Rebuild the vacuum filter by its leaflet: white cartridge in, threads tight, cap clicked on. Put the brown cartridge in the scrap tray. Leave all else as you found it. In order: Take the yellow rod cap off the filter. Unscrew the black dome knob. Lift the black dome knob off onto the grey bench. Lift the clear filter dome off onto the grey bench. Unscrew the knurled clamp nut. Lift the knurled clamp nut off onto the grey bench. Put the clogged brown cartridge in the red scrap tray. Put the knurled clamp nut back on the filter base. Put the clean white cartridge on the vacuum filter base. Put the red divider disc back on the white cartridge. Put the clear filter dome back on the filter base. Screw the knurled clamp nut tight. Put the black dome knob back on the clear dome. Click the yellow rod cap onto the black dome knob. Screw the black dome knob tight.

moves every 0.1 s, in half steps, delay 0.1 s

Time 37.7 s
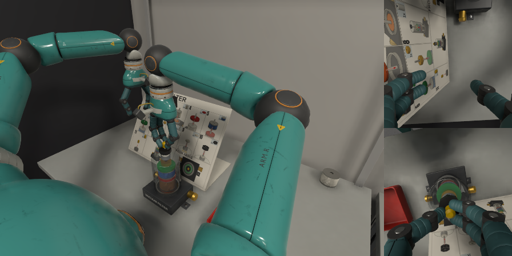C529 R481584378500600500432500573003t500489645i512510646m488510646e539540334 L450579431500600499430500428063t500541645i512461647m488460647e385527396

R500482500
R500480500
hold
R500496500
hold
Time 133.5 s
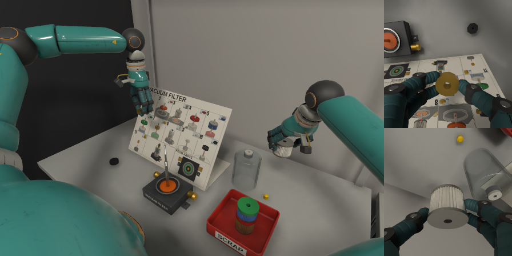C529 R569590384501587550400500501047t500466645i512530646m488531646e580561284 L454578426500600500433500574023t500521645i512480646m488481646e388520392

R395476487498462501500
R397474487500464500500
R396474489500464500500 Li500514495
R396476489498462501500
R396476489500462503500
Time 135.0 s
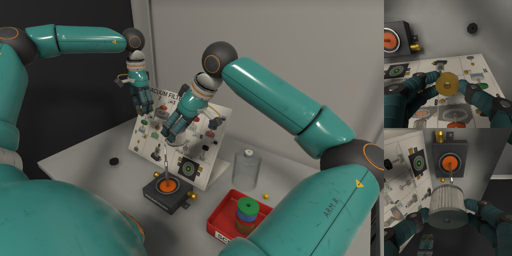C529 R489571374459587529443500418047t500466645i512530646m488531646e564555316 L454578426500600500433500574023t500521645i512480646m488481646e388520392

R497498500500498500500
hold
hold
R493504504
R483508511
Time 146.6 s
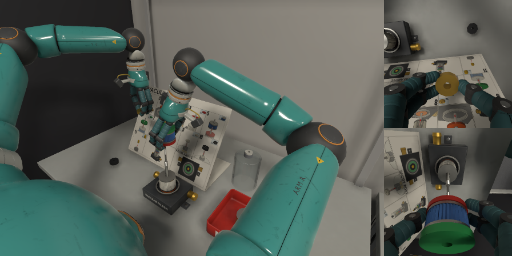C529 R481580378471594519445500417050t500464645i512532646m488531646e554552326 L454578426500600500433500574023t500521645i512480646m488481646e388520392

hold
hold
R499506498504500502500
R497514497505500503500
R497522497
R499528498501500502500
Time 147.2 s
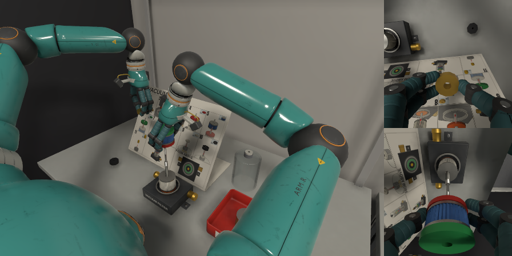C529 R480581378470593521445501417050t500464645i512532646m488531646e555554326 L454578426500600500433500574023t500521645i512480646m488481646e387520392

R500542500
R500552500
R500552500
R500546500
R500536500
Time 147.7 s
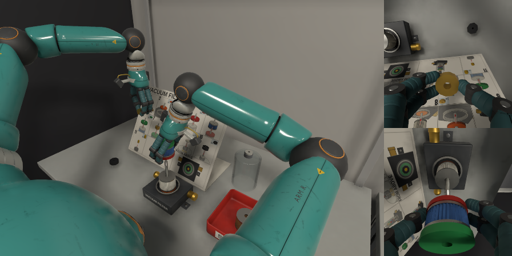C529 R480594378469593522445501417050t500464645i512532646m488531646e557561325 L454578426500600500433500574023t500521645i512480646m488481646e387520392

R500526500
R500516500
R500514497
hold
R500502500
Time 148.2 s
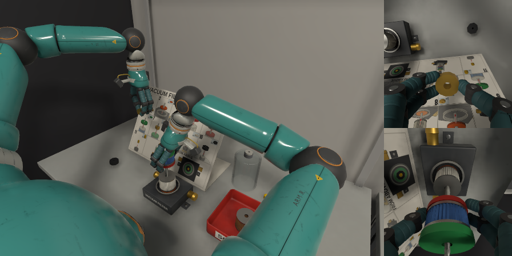C529 R480601378469593522445501417050t500464645i512532646m488531646e558565325 L454578426500600500433500574023t500521645i512480646m488481646e387520392

hold
hold
R500508500
R500518500
R500526500
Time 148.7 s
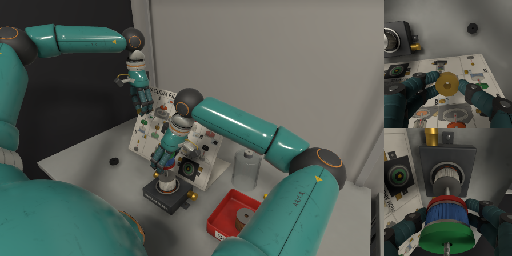C529 R480602378469593522444501417050t500464645i512532646m488531646e558566325 L454578426500600500433500574023t500521645i512480646m488481646e387520392

R500528500e505510496
R500530500
R500528500
R500528500
R500526500
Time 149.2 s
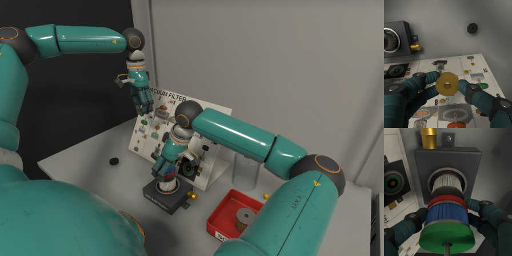C529 R480610378469593522444501417050t500464645i512532646m488531646e558569324 L454578426500600500433500574023t500521645i512480646m488481646e387520392

R500522500
R499518498
hold
R502504499
R502504499500500500500
hold
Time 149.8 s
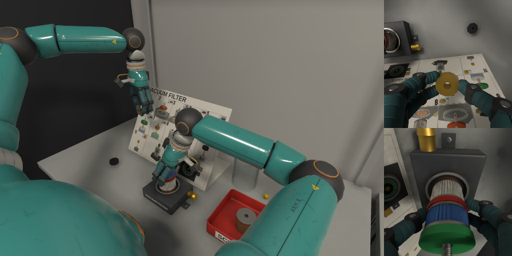C529 R480614378469593522445501417050t500464645i512532646m488531646e558572324 L454578426500600500433500574023t500521645i512480646m488481646e387520392

Rt500507499i500495499m500494499
Rt500502500i500498500m500498500
R502502499t500499500i500501500m500501500
Rt500498500i500502500m500502500
Rt500497500i500504500m500504500
Rt500496500i500505500m500505500
R502496499t500488500i500513500m500514500
R505486496t500481500i500520500m500521500
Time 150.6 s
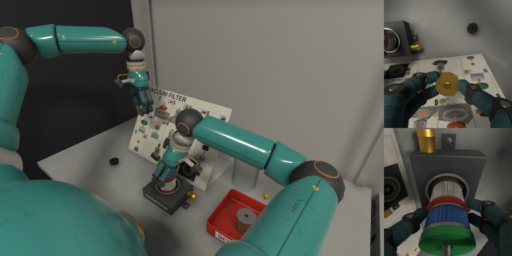C529 R480614378469593522445501417059t500460645i512536647m488535647e559573324 L454578426500600500433500574023t500521645i512480646m488481646e387520392

R510472494t500477500i500525500m500526500
R517448489t500473500i500523501m500528500
R524426482t500482500i500518500m500521499
R527418480498504501500i500514499m500513499
R529418481495516504500t500496499 L500500497
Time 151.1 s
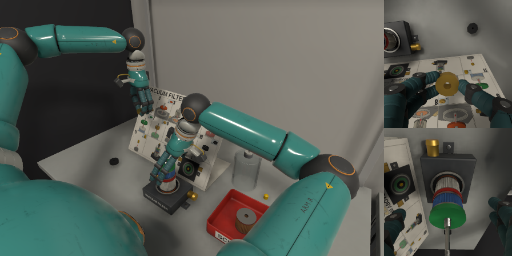C529 R485601375469592522444501417125t500428646i512568647m488571647e561567321 L454578426500600500433500574023t500521645i512480646m488481646e387520392

R531422484488548510500e515446474 L505500488
R532428486479580518500t500498500e517446470 L513498476
R539432488475596524500e516450466 L527498451
R549438493475598524500e519456460 L540500429
R559446502477598525500 L550498410
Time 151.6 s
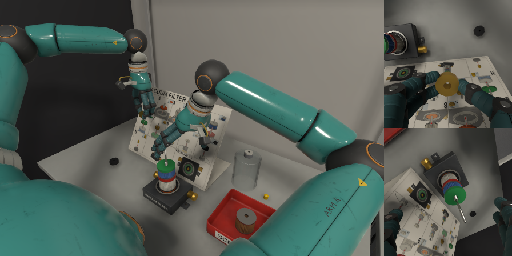C529 R494581371471592527408481466126t500425646i512574646m488574646e566554313 L458578418500600500433500574023t500521645i512480646m488481646e388519392

R566462507476598528500 L555502401
R573472514478598529500 L558498396
R575486520479596531500 L557500397e549468477
R576500525479596531500 L552500406
R574508526480596532500e514496467 L543498421
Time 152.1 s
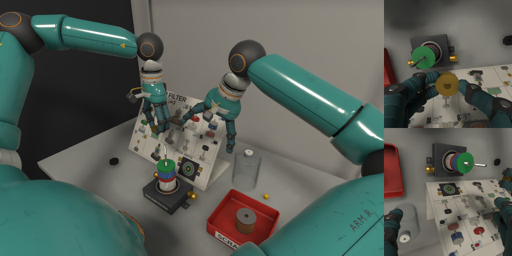C529 R513573375474591533428459555126t500425646i512574646m488574646e571548302 L473578391500600500433500574023t500521645i512480646m488481646e398512387

R573518530482598534500e512500471 L532500444
R568522531482596534500e510506478 L518500466
R567530532483596535500e510510481 L508500485
R564536532484596537500e510514484 L502500496
R563540531485594539500e508514488
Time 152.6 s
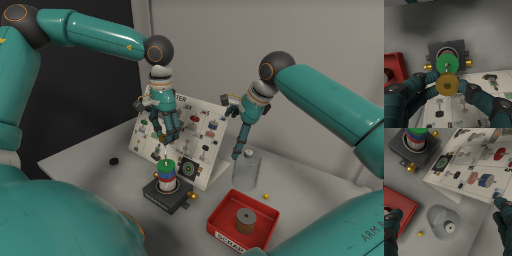C529 R532579383478589539515463592126t500425646i512574646m488574646e574549295 L480578380500600500433500574023t500521645i512480646m488481646e406508384

R558542532487592540500
R553548528487592540500
R548548525487586540500
R534540518490566532500
R516530510496542520500
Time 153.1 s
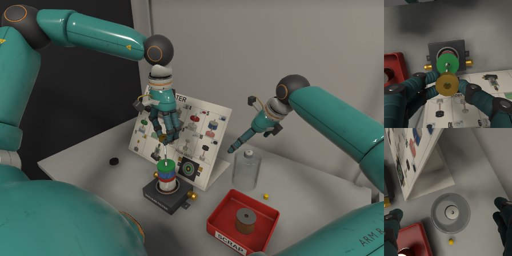C529 R546590390480587545583491555126t500425646i512574646m488574646e576554293 L480578380500600500433500574023t500521645i512480646m488481646e406508384

R505516503498522510500
hold
hold
L500500500500494500500
L500502500501484502500
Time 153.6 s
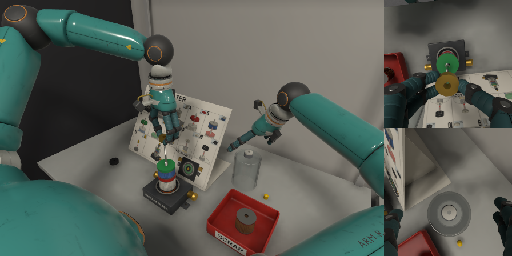C529 R548594392481587547593500536126t500425646i512574646m488574646e577556293 L480578380500600500432500574023t500521645i512480646m488481646e406508384

L500502500501472502500
L500504500500464500500
L500504500500458500500
L500506497500456500500
L499512498500466500500
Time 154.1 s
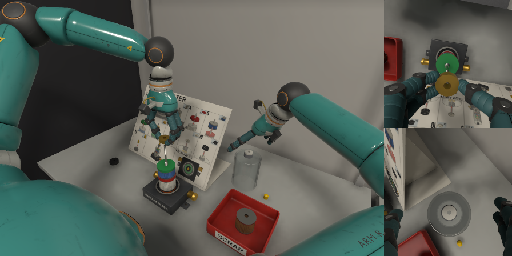C529 R548594392481587547593500537126t500425646i512574646m488574646e577556293 L480579380500600500413500549023t500521645i512480646m488481646e407507382

L500520500500480500500
L500536500
L500550500500498500500
L500556500
L500554500
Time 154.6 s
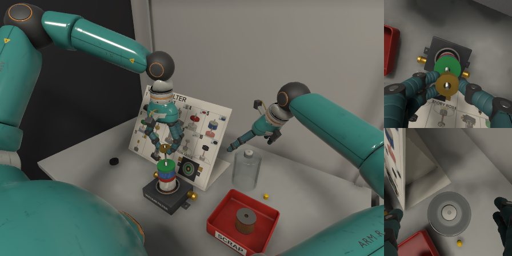C529 R548594392481587547593500537126t500425646i512574646m488574646e577556293 L480588380500600500407500537023t500521645i512480646m488481646e408508383

L499544498
L499528498
L499520498
L500516500
L500510500
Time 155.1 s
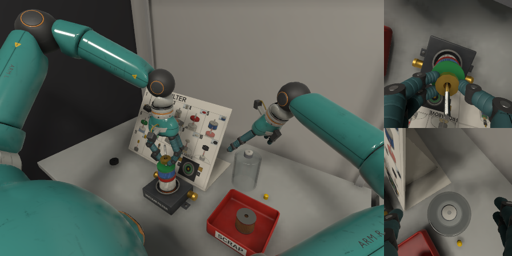C529 R548594392481587547593500537126t500425646i512574646m488574646e577556293 L479598380500600500407500537023t500521645i512480646m488481646e411511385

hold
hold
R500508500t500505500i500494500m500494500 L498504501500510500500t500482493i500517494m500513496
R500516500 L498504501500526500500t500481492i500517493m500514495
R500524500i500495500m500495500 L498504501500562500500
R500528500t500503500i500495500m500495500e500504497 L500504500500596500500e496522520
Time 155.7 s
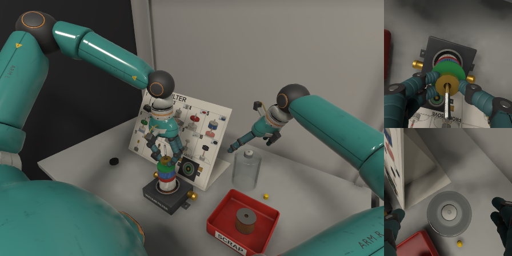C529 R548596391481587547593500537124t500429646i512569647m488569647e577556293 L480598380500600500411500545023t500521645i512481646m488481646e411512386

R500530500t500503500i500495500m500495500 L501502502500612500500
R500530500t500503500i500495500m500495500 L501502502500618500500
R500536500t500503500i500495500m500495500 L501502502500618500500
R503532500t500503500i500495500m500495500 L501502502500616500500e497526518
R502530499t500503500i500495500m500495500 L501502502500618500500
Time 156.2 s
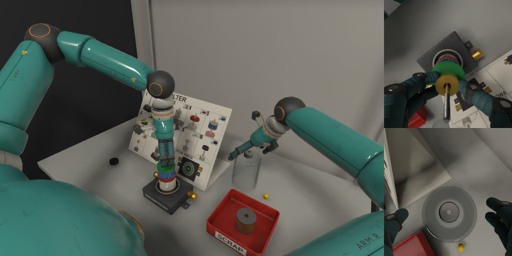C529 R548604391481587546593500537112t500433646i512562647m488562647e577559292 L480598380500600501489500599022t500521645i512481646m488481646e409519392

R500528500t500503499i500495500m500495500 L501502502499618498500
R500524500t500504499i500495500m500495500 L501502502499618498500e497526515
R501518502t500504500i500495500m500495500 L501502502500618500500
R500512500t500504500i500495500m500495500 L501502502500618500500
Rt500504500i500495500m500495500 L501502502499616498500e499526514
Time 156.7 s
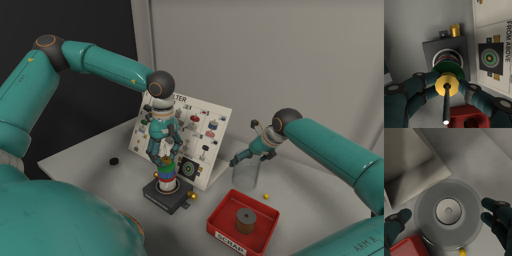C529 R549611391482587547593500537099t500439645i512555647m488555647e578562292 L480599380500600500584500555022t500521644i512481646m488481646e409526396

Rt500505500i500495500m500495500 L501502502499616498500
Rt500504500i500495500m500495500 L501502502500618497500e502520509
Rt500504500i500495500m500495500 L501502502500618497500
Rt500504500i500500501m500495500 L501502502499618498500
Rt500505500i500501500m500495500 L501502502500618500500
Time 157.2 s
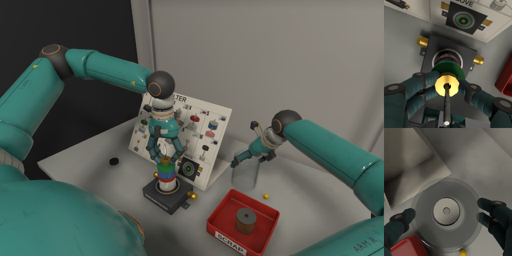C529 R548612391482587546593500537087t500444646i512549646m488549646e578563292 L480599380500600500588500452022t500521644i512481646m488481646e408532399

Ri500497500m500497500 L501502502502618499500e502520509
Rt500513500i500489499m500490500 L501500502499616498500
Rt500521499i500482499m500483499 L501500502499616498500e501520507
Rt500524499i500482499m500481499 L501502502499616498500
Rt500526498i500480498m500479498 L500502500499618498500e498518507
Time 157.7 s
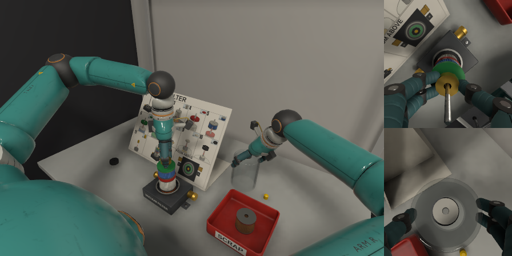C529 R548612391482587547593500537083t500447645i512547646m488547647e578562292 L480599380500600500509500400022t500521645i512481646m488481646e409538402

L501500502499618498500
L501500502500616500500
L501500502500616500500e504516505
L501500502499608498500
R500494500 L500500500499568498500
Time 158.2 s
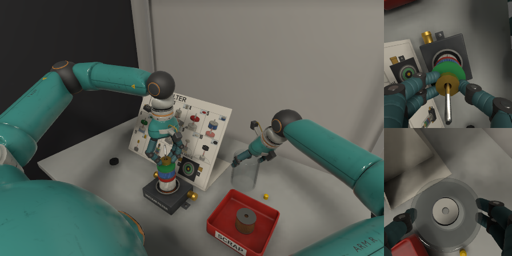C529 R548612391482587546593500537082t500448645i512547646m488546647e578562292 L479599380499600500410500456023t500521645i512481646m488481646e409543404

R500486500 L500500500500524500500
R501474502
R502466499
R500468500 L500500500500500500500
R500478500
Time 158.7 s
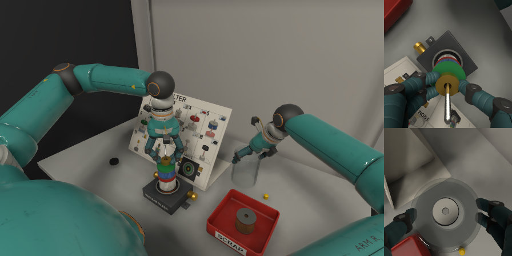C529 R549607391481587547593500537082t500448645i512547646m488546647e577561292 L479599380500600500401500484023t500521645i512481646m488481646e409545404

R500490500
hold
hold
R497490497500496500500 L500498500500498500500t500485495i500512496m500510497
R495478494499492498500t500523499i500482499m500482499 L500496500500494500500t500495499i500504499m500504499
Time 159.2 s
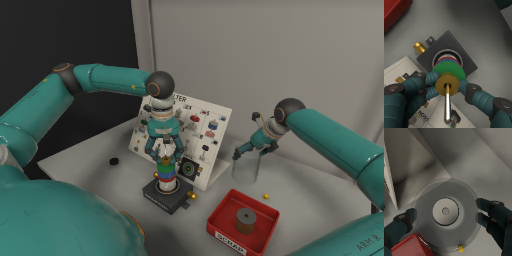C529 R549604391481587546593500537082t500448645i512547646m488546647e577560292 L479599380500600500401500485023t500521645i512481646m488481646e409545404

R488460489500486497500t500522499i500483499m500483499e499480496 L500494500500484500500t500501500i500499500m500499500
R483442486500480500500t500521499i500484499e497474497 L500496500500468500500t500502500i500498500m500498500
R479424478500474500500t500520499m500484499e496472498 L500498500500434500500t500503500i500497500m500497500
R475410477500468500500i500485499e494472502 L500500500501402502500t500503500i500496500m500496500
R471404475500466500500e491466508 L502500499501386502500
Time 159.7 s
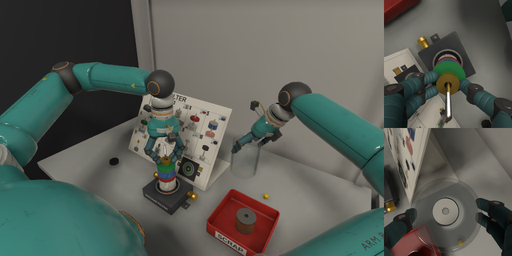C529 R545591388475587543586499550082t500447645i512547647m488546647e577554292 L479598380500600500409500458028t500524645i512478646m488479646e409543404

R471404475500466500500t500519500 L502500499500382500500t500502499
R471402475500466500500 L502500499500382500500i500498500m500497500e495478494
R471408475498468501500 L499502498500384500500t500501500i500498500m500497500
R476418478498472501500 L500500500500382500500i500498500
R480432483500476500500 L500500500500382500500t500501501e499478493
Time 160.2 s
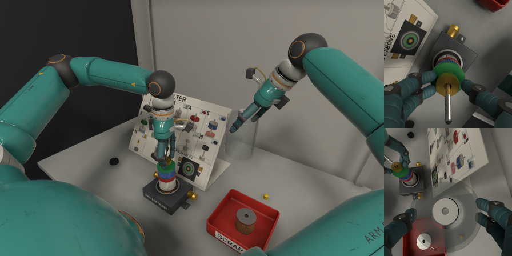C529 R538568381464587534568499573082t500447645i512547647m488546647e574546295 L480598380500600500484500401035t500527645i512475646m488475646e409538402

R485454489500484500500 L503500500500382500500
R491470492500490500500 L503500500501384502500i500499500m500499500e502474487
Ri500486499m500485499 L500504500500384503500
L501498502500384500500
R500496500 L500498503500382500500e498476488
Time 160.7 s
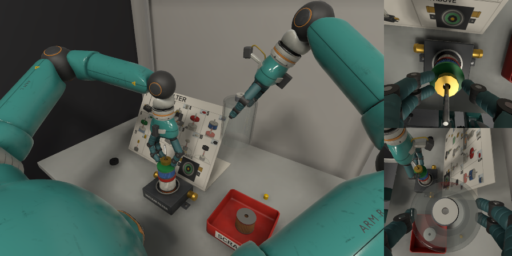C529 R533554378458587528555500584082t500447645i512547647m488546647e571541298 L480599380500600500587500450038t500528645i512473646m488473646e409532399

L498500501500382500500
L498500501501382502500
L500500500501384502500e501474486
L500500500501384502500
L500500500500384500500
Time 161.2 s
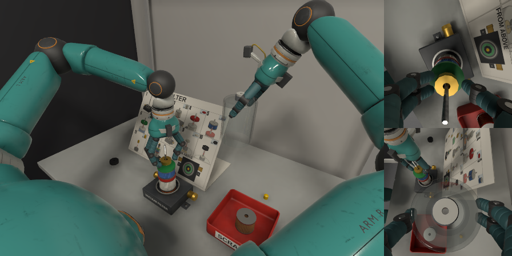C529 R533554378458587528555500583082t500447645i512547647m488546647e571541299 L480598380500600500584500555038t500528645i512473646m488473646e409526396

L498498501500382500500e501472483
L497500500501382502500
L499500498501382502500
L499502498500384500500e503472479
L498500501500384500500
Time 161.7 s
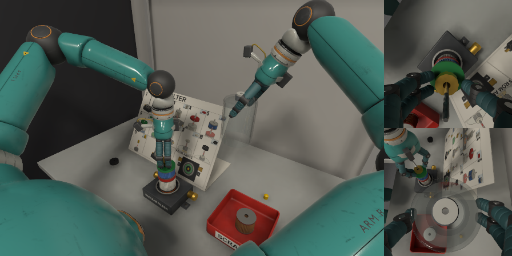C529 R533554378458587528555500583082t500447645i512547647m488546647e571541298 L480598380500600501489499599038t500528645i512473646m488473646e410519392

L497498500501392502500
L499498498500430500500
hold
hold
hold
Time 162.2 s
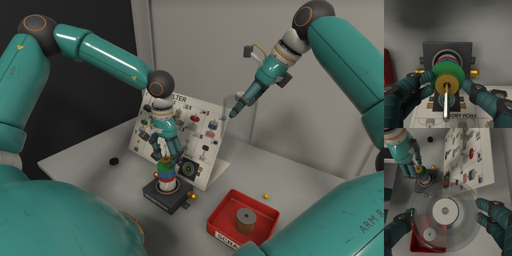C529 R533554378458587528555500583082t500447645i512547647m488546647e571541299 L479598380500600500425500566038t500528645i512473646m488473646e410513387

Lt500496500i500504500m500504500
Lt500495500
L500500500500502500500t500495500i500504500m500504500
Lt500495500i500504500m500504500
L500500500500504500500t500495500i500504500m500504500
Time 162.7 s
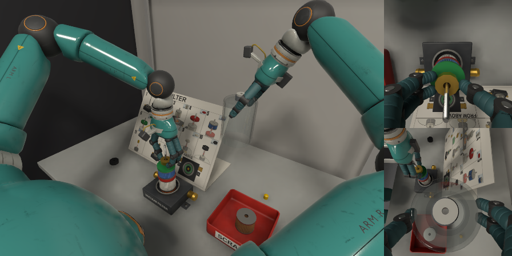C529 R533554378458587528555500583082t500447645i512547647m488546647e571541299 L479598380500600500425500567030t500524645i512476646m488476646e410513388

L500500500500506500500t500495500i500504500m500504500
L500500500500512500500t500501500i500504500m500499500
L500500500500524500500t500495498i500503499m500503499
L501500502500562500500t500486495i500508497m500509497
L501500502500598500500t500479492i500513496m500514496e497520515
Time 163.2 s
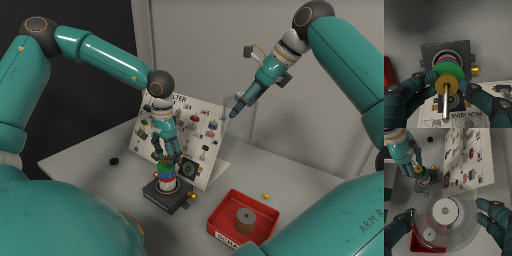C529 R533554378458587528555500583082t500447645i512547647m488546647e571541299 L479598380500600500433500574027t500523646i512479647m488478646e410514388

L503500500499614498500t500484494i500510497m500511497
L504498499499618498500t500483493i500512496m500513496
L504498499499618498500t500482492i500513495m500515495
L503498497499618498500t500480491i500515495m500516495e497522515
L503498497500618497500
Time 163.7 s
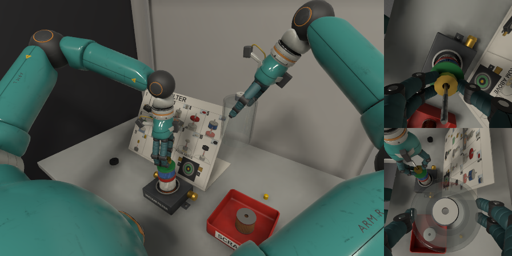C529 R533554378458587528555500583082t500447645i512547646m488546647e571542299 L480599381500600500538500592023t500520645i512480646m488478646e409522394

L503498497502616499500
L500498497500618500500
L500498497499618498500e499522511
L500498497499618498500
L499498498499618498500
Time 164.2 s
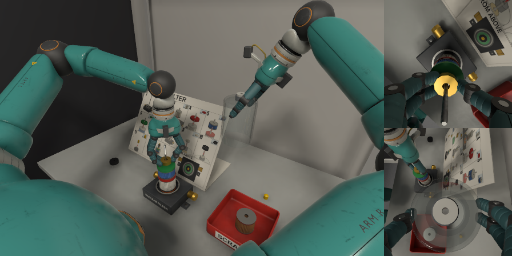C529 R533554378458587528555500583082t500447645i512547647m488546647e571541299 L480599380500600500600500508023t500520645i512480646m488479646e409528398

L499498498500618500500e502520509
Re499496498 L499498498500618500500
L497498500499616498500
L498498501499618498500
R500504500 L498498501499618498500
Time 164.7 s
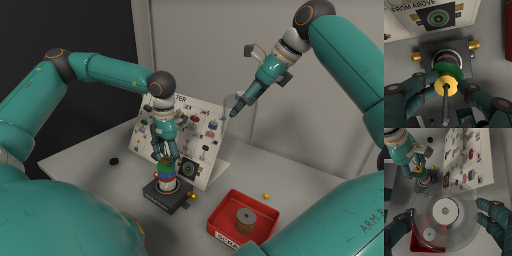C529 R533554378458586528555500583082t500447645i512547646m488546647e571541298 L480599380500600499552500414023t500520645i512480646m488479646e409534400

L498498501499616498500e496520508
L498498501500616497500
L498498504500618497500e500518506
L500498503500618500500
L500498503500618500500e504516505
